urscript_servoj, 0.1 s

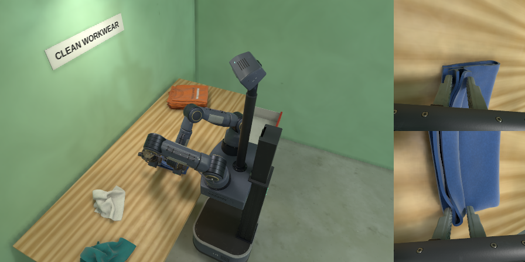R joints -49 77 3 86 -37 64 78, 331 73 839, 3 -50 -87, 6 -87 50, 24. L joints 8 58 7 93 9 28 -9, 506 84 839, 3 -50 -87, 6 -86 50, 24. Torso joints 581. Base. Camera -221 1014 2184, 32 -66 -68, -91 -42 -1
servoj([-0.8629, 1.3512, 0.0440, 1.5000, -0.6468, 1.1208, 1.3605]) # right
rq_move(200) # right
servoj([0.1483, 1.0203, 0.1212, 1.6235, 0.1486, 0.4884, -0.1590]) # left
rq_move(200) # left
set_torso([0.581])
set_base([0.000, 0.000, 0.0000])

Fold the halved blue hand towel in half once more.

servoj([-0.8770, 1.3685, 0.0539, 1.4569, -0.6337, 1.1503, 1.3558]) # right
servoj([0.1771, 1.0060, 0.1244, 1.6296, 0.1434, 0.5011, -0.1787]) # left
rq_move(198) # left
set_base([0.000, 0.000, -0.0001])
